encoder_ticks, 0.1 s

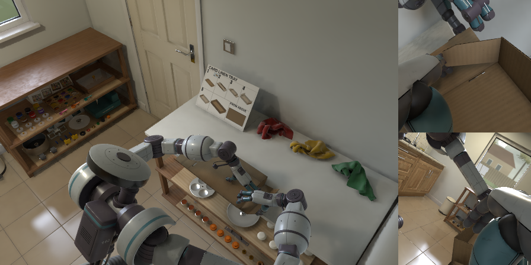R joints 105 69 -78 96 150 -84 -93, 597 -296 873, -19 46 -87, -33 80 50, 95, tips 22 -1 153, 30 114 155, 6 115 155. L joints 99 19 -67 95 80 -67 -22, 687 -181 801, 0 -5 -100, -2 100 -5, 119, tips 21 45 129, 27 -162 128, 8 -165 129. Torso joints 306. Base. Camera -144 -809 2293, 47 53 -71, 71 -70 -6
3247,2834,1163,3139,3754,1090,990,95,22,-1,153,30,114,155,6,115,155,3170,2262,1282,3127,2963,1284,1795,119,21,45,129,27,-162,128,8,-165,129,306,0,0,2048

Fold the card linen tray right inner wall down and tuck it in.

3249,2833,1163,3137,3753,1088,991,93,21,2,154,30,114,155,6,115,155,3183,2253,1252,3116,2950,1268,1801,119,22,45,130,30,-159,131,5,-157,133,306,0,0,2048
